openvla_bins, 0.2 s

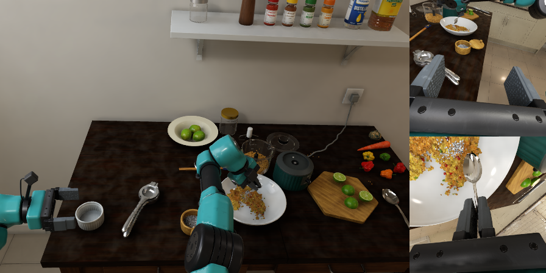R 172 167 1161, 54 65 53, 63 -73 25, 7. L -361 195 909, 97 1 26, 20 61 -77, 91. Camera 949, 6 -79 -61

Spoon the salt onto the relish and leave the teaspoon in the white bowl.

139 134 128 151 110 164 0 128 128 128 128 128 128 247
